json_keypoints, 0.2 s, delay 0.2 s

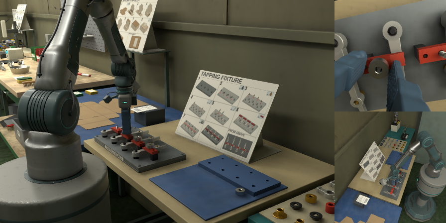R 433 251 69, 0 -1 -100, 56 83 -1, 35. Base. Camera -344 -984 560, 60 75 -28, 78 -63 -3
{"arm": {"points": [433.6, 252.0, 189.1, 417.7, 228.6, 69.3, 448.7, 274.0, 69.0]}, "base": [0.0, 0.0, 0.000]}

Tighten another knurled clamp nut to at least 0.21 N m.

{"arm": {"points": [418.0, 253.3, 188.6, 427.8, 227.3, 68.7, 407.4, 278.3, 68.6]}, "base": [-0.2, 0.0, 0.000]}
